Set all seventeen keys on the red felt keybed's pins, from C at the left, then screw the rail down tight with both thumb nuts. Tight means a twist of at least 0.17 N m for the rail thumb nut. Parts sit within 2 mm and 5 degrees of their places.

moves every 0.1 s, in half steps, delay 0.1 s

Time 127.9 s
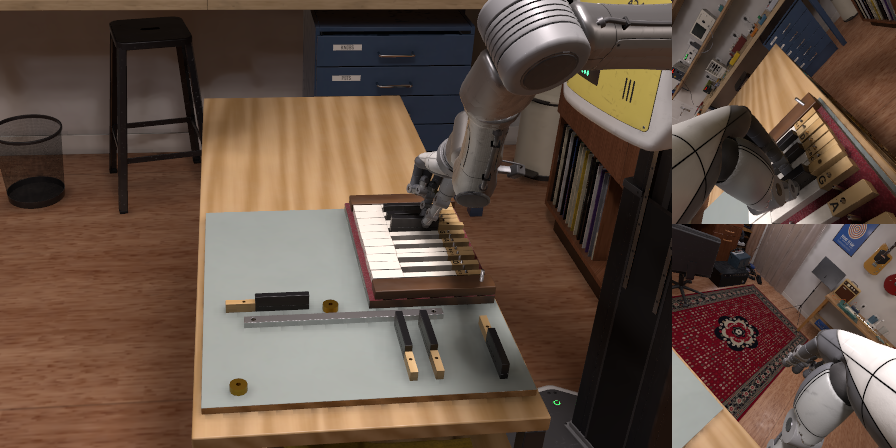C530 R477576613501600498408500460104t509490633i525612635m507613635r489613631e520574691 L545686575475597501518506402000t516463634i518441635m507452568r489453560e561576489

L499508498501500493500
L502504499502500495500
L502502499
hold
hold
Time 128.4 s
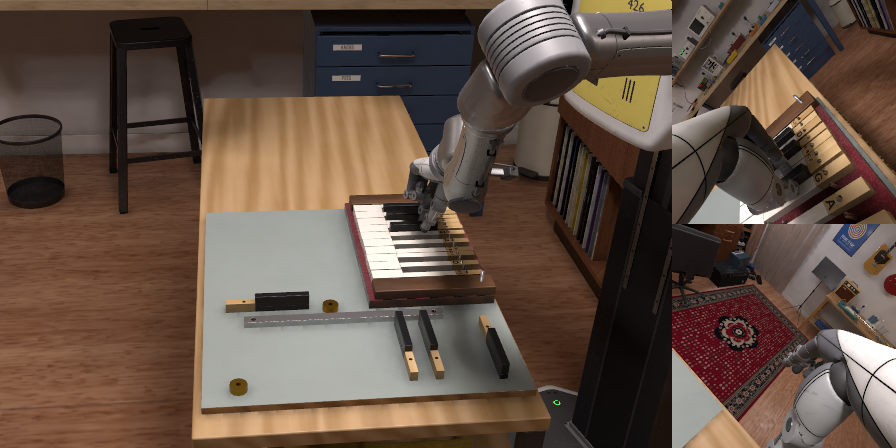C530 R477576613501600498408500460104t509490633i525612635m507613635r489613631e520574691 L545688575481598502518505402000t516463634i517440635m507452568r489453560e561579488

Lt501494498i501506498
Lt500499500i500500501
Lt500501500i500499500
hold
Lt500501500i500500499
Lt500502500i500499499
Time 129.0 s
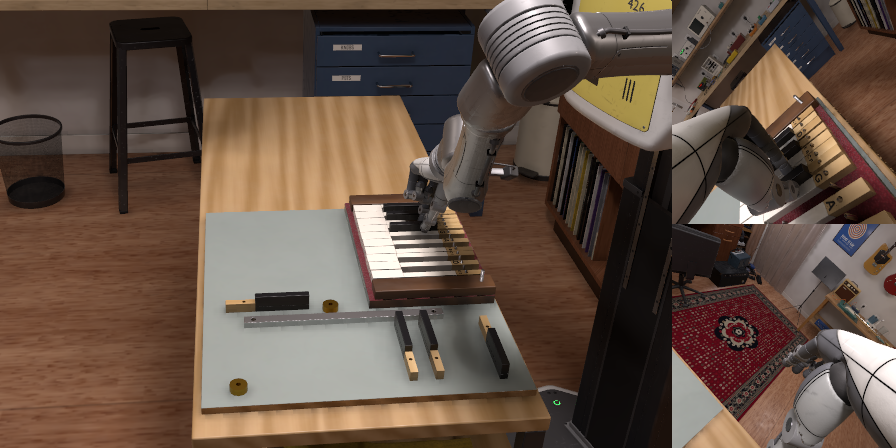C530 R477576613501600498408500460104t509490633i525612635m507613635r489613631e520574691 L545688575481598502518505402002t516463634i517438636m507452568r489453560e561579488

Lt499504500i499497499
hold
Lt499505500
hold
L504496498t499505501
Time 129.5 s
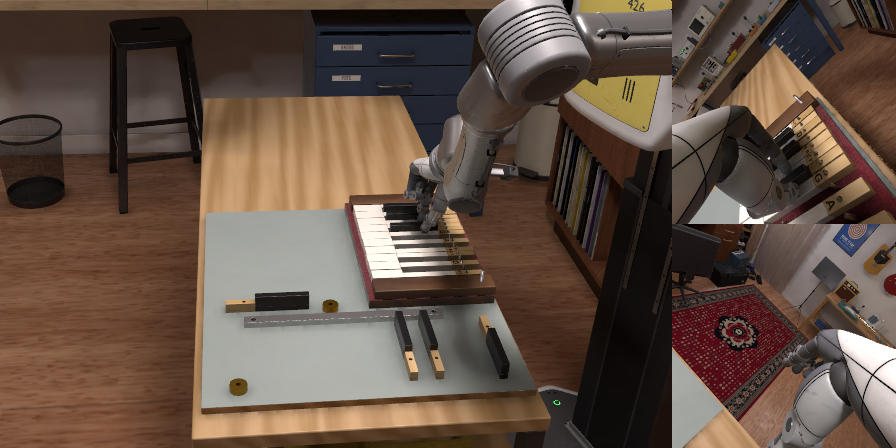C530 R477576613501600498408500460104t509490633i525612635m507613635r489613631e520574691 L545688575481598502518505402006t516466633i517436635m507452568r489453560e561579488

L504490498
L501478493500504500500t500501501i500498501m500500502r500501503
L499466483500512500500t500498500i499497501m500503504r500502506
L496468462500526500500t501496500m500501508r500503507
L490480432498542501500i500499500m500500505r500502507
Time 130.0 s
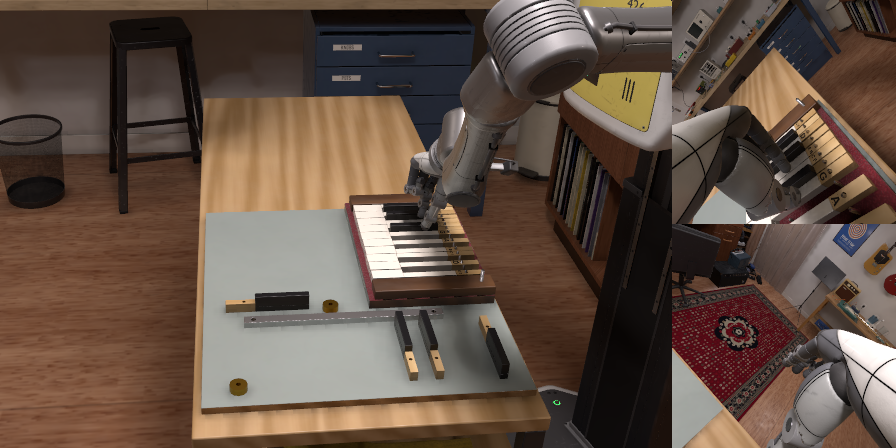C530 R477576613501600498408500460104t509490633i525612635m507613635r489613631e520574691 L545683573481598502514505401010t515469634i517433636m507453570r489455563e563576485

L488490408497554499500m500500503r500501505
L489496399499560498500m499500502
L489498399499560498500m499500502r500500502
L487500400497560499500m500500502
L486500403497562499500m500500502
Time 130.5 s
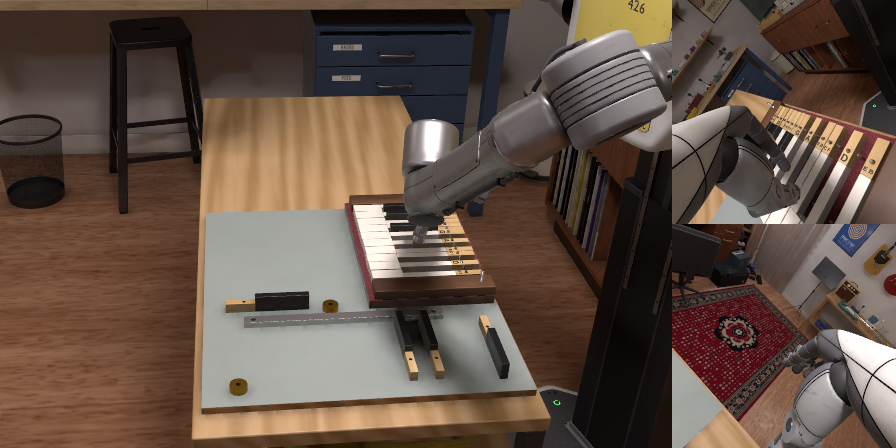C530 R477576613501600498408500460104t509490633i525612635m507613635r489613631e520574691 L540681550483598510466504406007t516466634i517432636m507454576r489457571e577583466

L486498403496562500500m500500502
L487500400496562500500m500500503
L485500401496562500500
L485500401496560500500m500499502
L486500403496560500500
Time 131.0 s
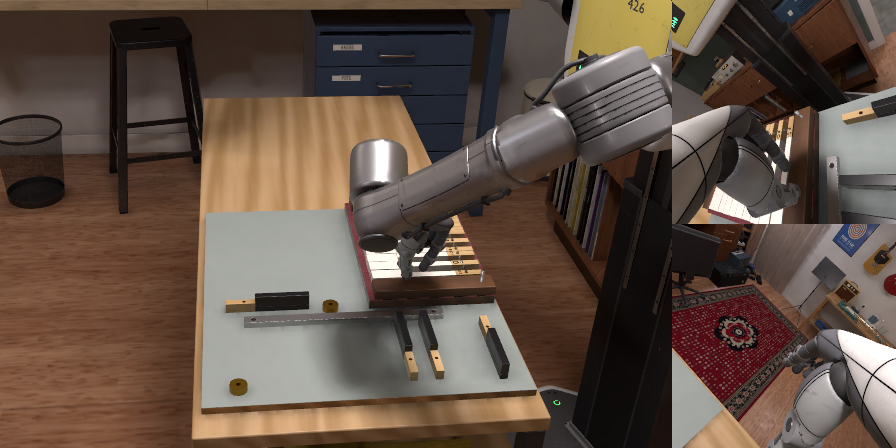C530 R477576613501600498408500460104t509490633i525612635m507613635r489613631e520574691 L536681525490598517420502440007t516466634i517432636m507454580r489457571e578586465

L487504411496558500500
L490510421496550500500e476504524
L493518442496536500500
L497524470498520501500
L501522488498508501500
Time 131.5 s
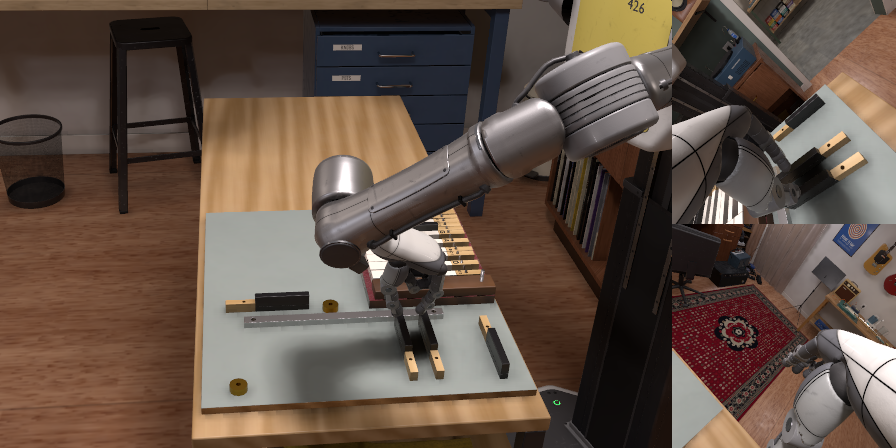C530 R477576613501600498408500460104t509490633i525612635m507613635r489613631e520574691 L532683503498598518401501483008t516466634i517432636m507453581r489457571e575586468

hold
L502502499
hold
hold
L502508499
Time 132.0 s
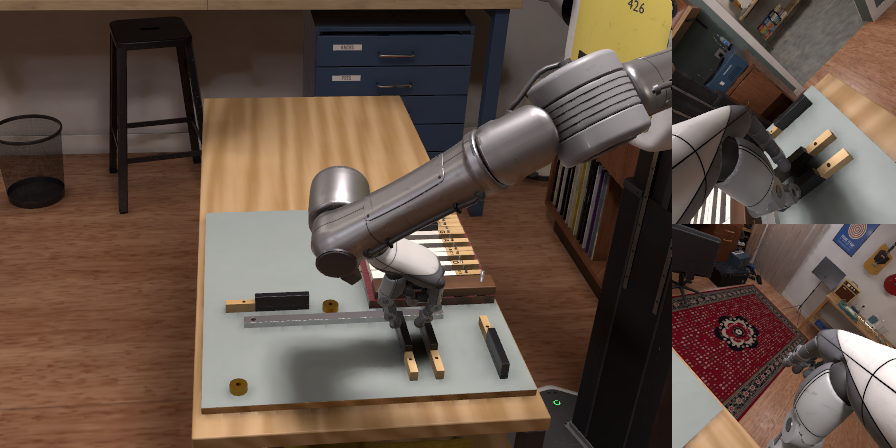C530 R477575613501600498408500460104t509490633i525612635m507613635r489613631e520574691 L531686502498598518401501486008t516466634i517432636m507453581r489457571e574588469

L504518498500502500500
L504522498
L502522499
L502516499
L504510498t500498500i500503500
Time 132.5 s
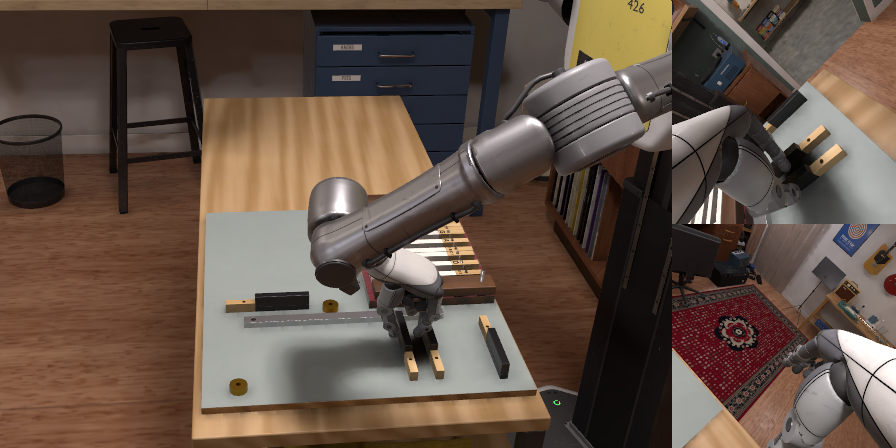C530 R477576613501600498408500460104t509490633i525612635m507613635r489613631e520574691 L531691502499598518401501487008t516466634i517432636m507453581r489457571e573592470

Lt501495500i501506500
hold
Lt501495500i501506500
Lt500501500
Lt500496499i500506498m500500499
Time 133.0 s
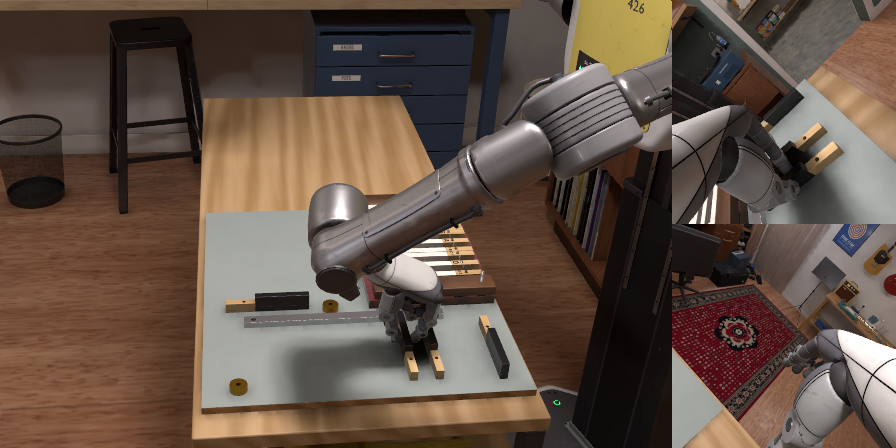C530 R477576613501600498408500460104t509490633i525612635m507613635r489613631e520574691 L531692502498598518401501487001t516462635i518437636m507453581r489457571e573593470

Lt501490497i501510496m500500496r500500497
Lt502485495i502512495
Lt501486495i502511496m500500496r500500497
L503492501t501486496i502512496m500500497r500500497
L503482501t501487496m500500497r500500497
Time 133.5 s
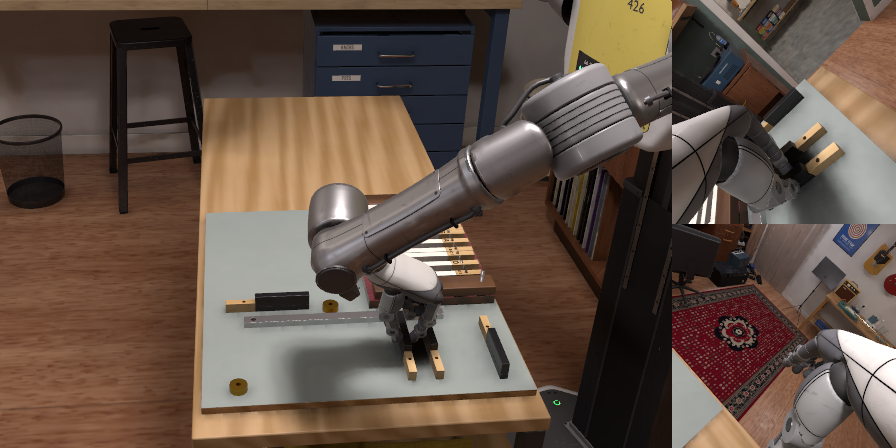C530 R477576613501600498408500460104t509490633i525612635m507613635r489613631e520574691 L531692501498598518401501487000t517461634i518439635m507453577r489457568e573593470

L504460500t501487496m500500497r500500497
L504442505500496500500t501487496i502513495m500500497r500499497
L509436524500482500500t501487496m500500497r500499497
L515442551502464499500t501487496m500500497r500499497e513464490
L517464574502448499500t501487496m500500497e516480486
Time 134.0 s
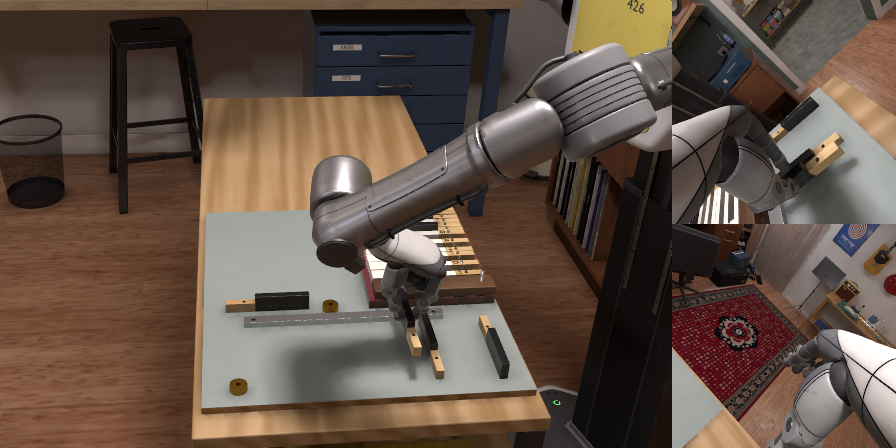C530 R477576613501600498408500460104t509490633i525612635m507613635r489613631e520574691 L532681504497598517402500481000t517461634i517439636m507452572r489456564e575585468

L519486588502440499500t501487496m500500497r500499498e517500483
L523496593504436498500t501487496m500499498e517504483
L523500593506436499500t501487496m500499498r500499499
L523500593504434500500t501487496r500498499
L524500595505434502500t501487496
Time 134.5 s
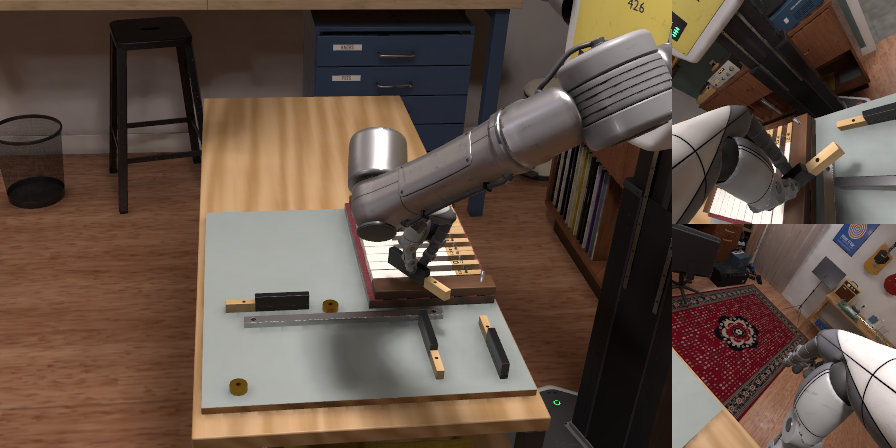C530 R477576613501600498408500460104t509490633i525612635m507613635r489613631e520574692 L537676526489598514426501433000t517462634i517439635m507451568r489455561e580581464

L525498596505434502500t501487496
L524498595506434504500t501487496
L521500596506436504500t501487496
L521500596506436504500t501487496
L519502588504442505500t501487496
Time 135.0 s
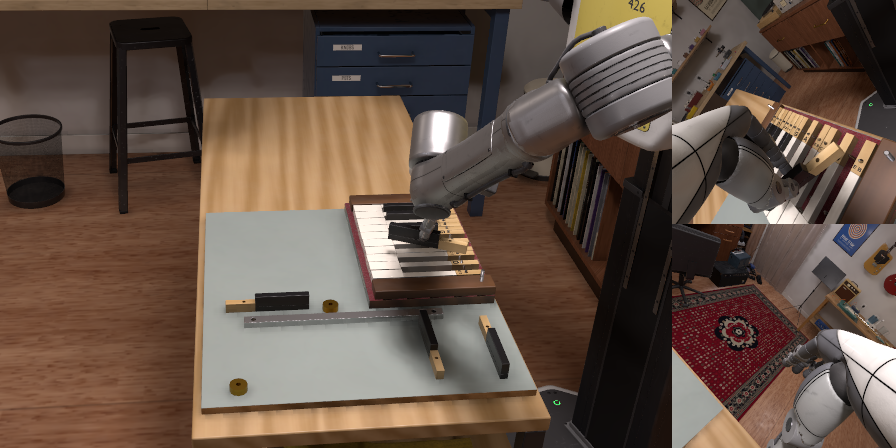C530 R477575613501600498408500460104t509490633i525612635m507613635r489613631e520574691 L543676552481598507478502403000t517462634i517439635m507451568r489453560e578577466

L516506572504452505500t501487496
L513514547504470503500t500487496
L509520520502486504500t500487496
L506514504501494502500t500487496
L504504498501498502500t500486496
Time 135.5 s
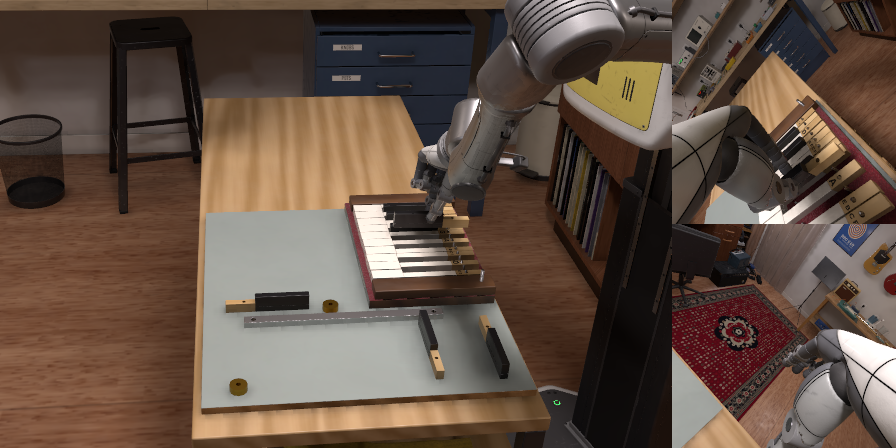C530 R477576614501600498408500460104t509490633i525612635m507613635r489613631e520574691 L546680568478597501514504401000t517462634i517440635m507451568r489453560e566570482

Lt500486496
Lt500486496
Lt500487496
Lt500487495
L502502499498500501500t500487495
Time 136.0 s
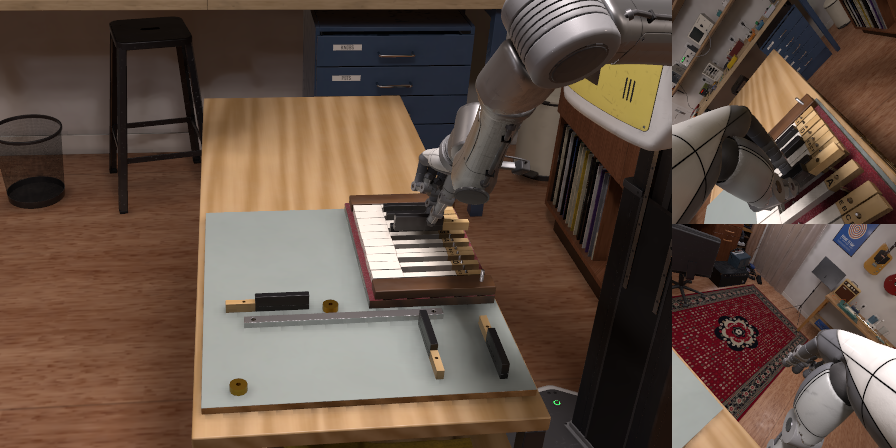C530 R477576614501600498408500460104t509490633i525612635m507613635r489613631e520574691 L546680568477597501515505401000t517461635i517439635m507451568r489453560e566571482

L503508501497502504500t500487495
L504512503498502505500t500487496
L503512501497500504500t500487496
L504510498t500486496
L506508499499500503500t500486496
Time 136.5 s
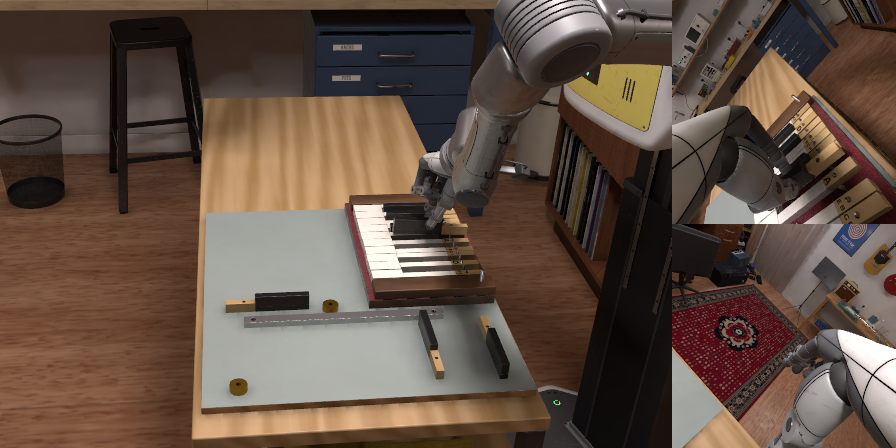C530 R477576613501600498408500460104t509490633i525612635m507613635r489613631e520574691 L546683568475597500514503401000t517462634i517440635m507451568r489453560e564572485

L504510500t500486496
L502512499502500499500t500487496
L499512498502500490500t500487496
L495508498502500481500t500486496
L495504498502500481500t500486496i502512496
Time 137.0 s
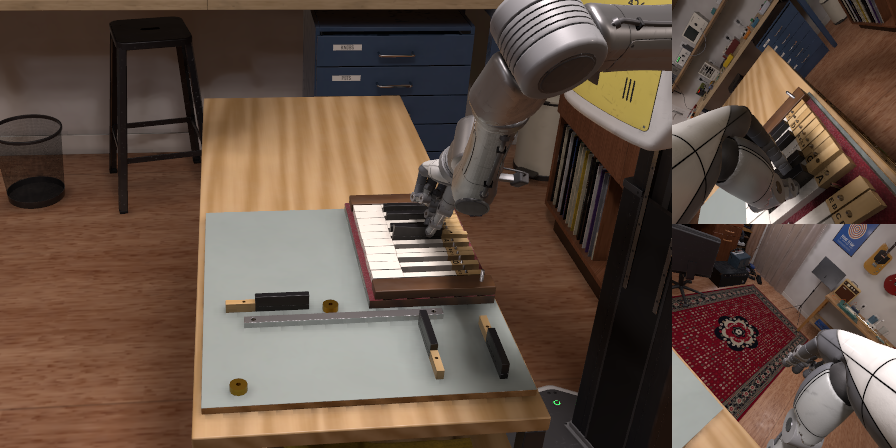C530 R477576613501600498408500460104t509490633i525612635m507613635r489613631e520574691 L546686568477597500514503401000t517462634i517440635m507451568r489453560e564575484

L499500498502500490500t500486496
Lt500487495
Lt500487495
Lt500487495
Lt500493498i501507498
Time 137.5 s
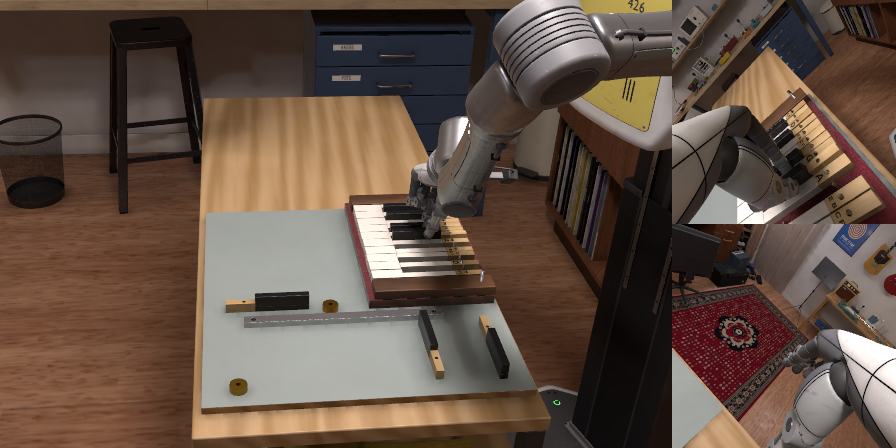C530 R477576613501600498408500460104t509490633i525612635m507613635r489613631e520574691 L546687568486599501514503401000t517461634i517439636m507451567r489453560e564577482

Lt500500501i500499500
hold
Lt500501500i500499500
Li500499500
Lt500501499
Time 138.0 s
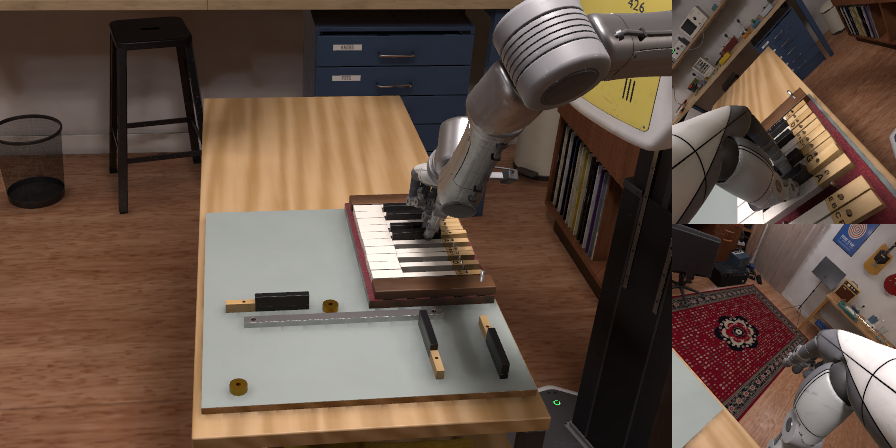C530 R477576613501600498408500460104t509490633i525612635m507613635r489613631e520574691 L546687568486599501514503401002t516463635i517437636m507451567r489453560e564577482

Lt499504499i499496499
hold
Lt499502500i499496500m500500501r500501501
Lm500500502r500501502
L502496499i499495501r500502505
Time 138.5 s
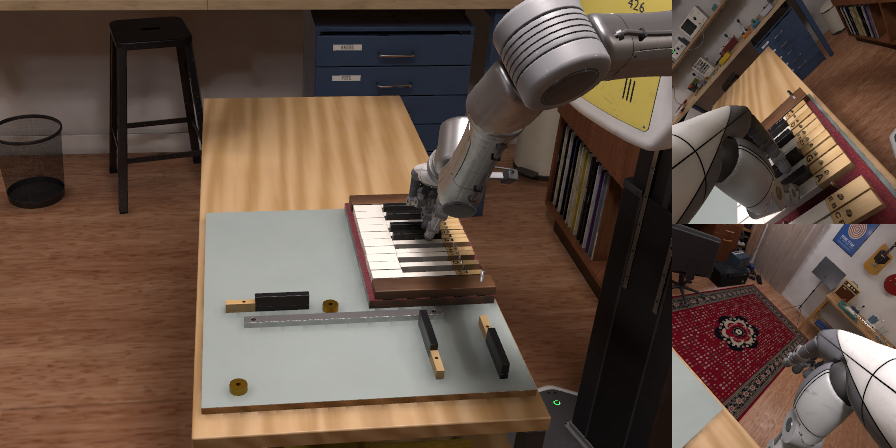C530 R477576613501600498408500460104t509490633i525612635m507613635r489613631e520574691 L546687568486599501514503401007t516467634i517435635m507451568r489453560e565577482

L503490501m500501507r500503507
L502480495500504500500i499495501m500503507r500502507
L504472485500510500500m500501508r500501506
L503472463500524500500i500501500m499500506
L500482438499542503500
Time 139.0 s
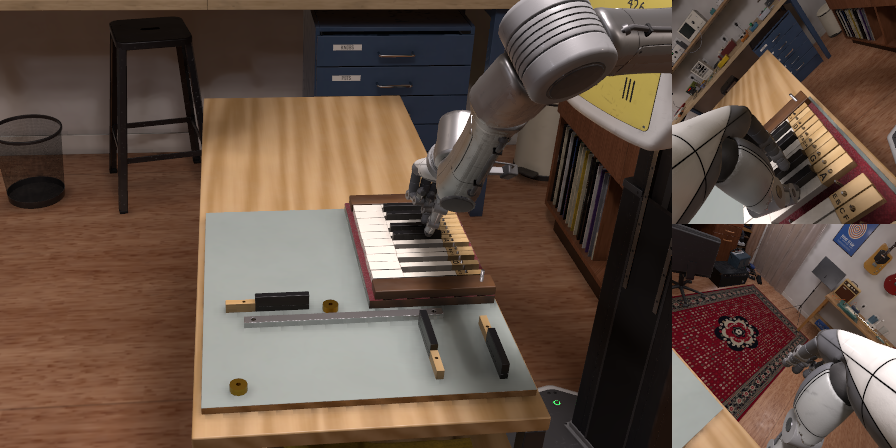C530 R477576614501600498408500460104t509490633i525612635m507613635r489613631e520574691 L546683566486599501511503401009t516467634i516430636m507454576r489456569e566575480

L497492418499554503500r500500501
L497498409499558503500
L497500409500560500500
L498500410500562500500
L497500413498562501500
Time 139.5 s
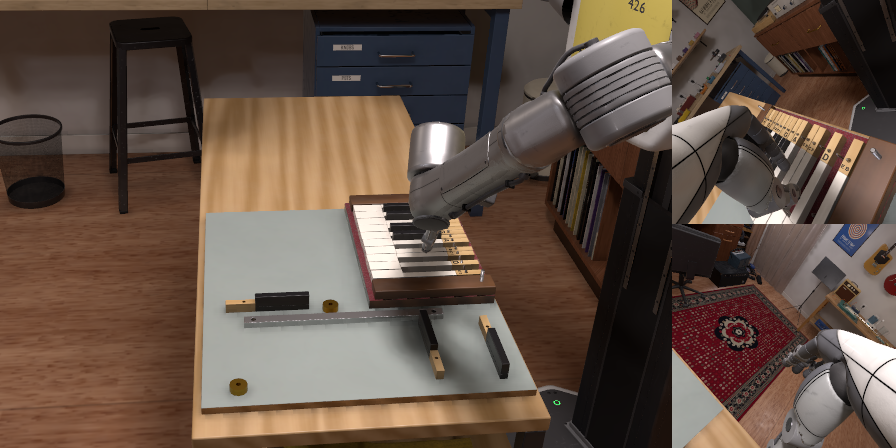C530 R477575613501600498408500460104t509490633i525612635m507613635r489613631e520574691 L544681546485599508463502407008t516467634i516431636m506453580r489456571e579582464

L497500413498560501500
L498500410498560501500
L497502409498560501500
L495502409497562499500
L496502411497562499500
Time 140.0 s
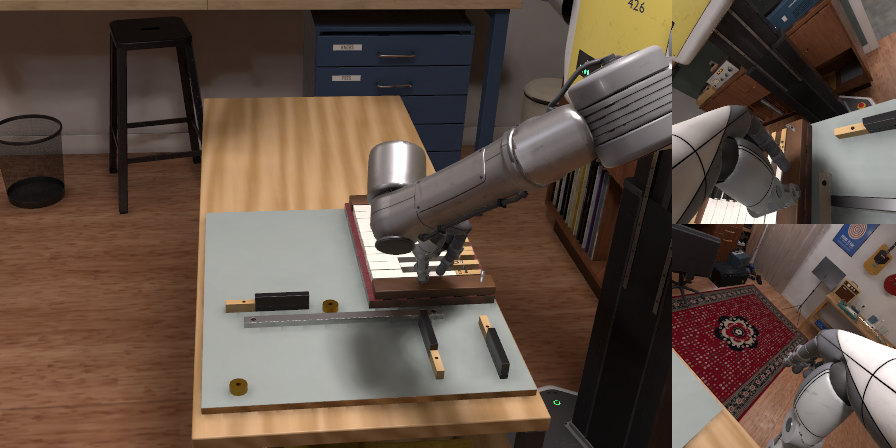C530 R477576613501600498408500460104t509490633i525612635m507613635r489613631e520574692 L542681523490598516419501442008t516467634i516431636m506453580r489456571e582584461

L496504420496556500500
L499512432496548500500
L500520452497534499500
L502526475497518499500
L502522490
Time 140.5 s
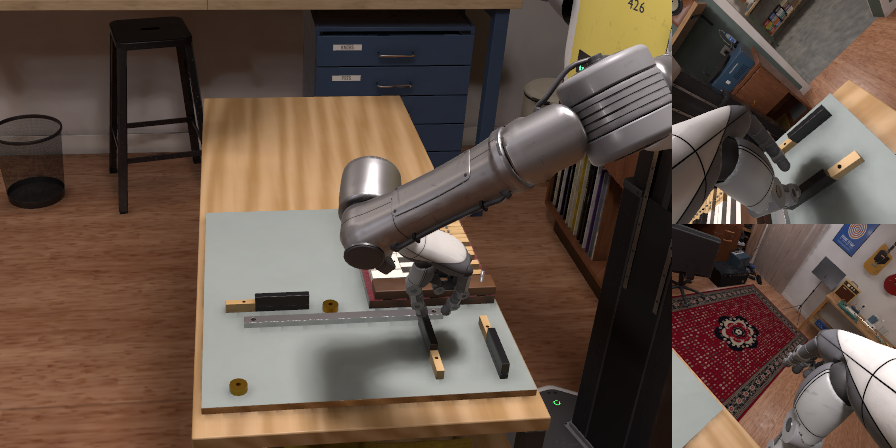C530 R477576613501600498408500460104t509490633i525612635m507613635r489613631e520574692 L541683504498598519401501485008t516467634i516431636m506453580r489456571e579585464

hold
hold
hold
L504508500e495504504
L504518498501498502500e494510505
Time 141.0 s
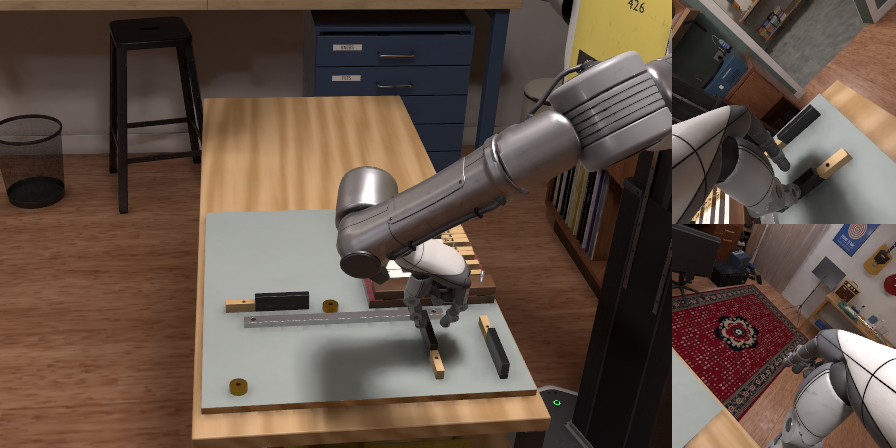C530 R477576613501600498408500460104t509490633i525612635m507613635r489613631e520574692 L541686503499598518401501487008t516467634i516431636m506453580r489456571e578587464

L502522499
L502520499
L504514498
L502508499t500498500i500503500
L503504501t501495500i501506500
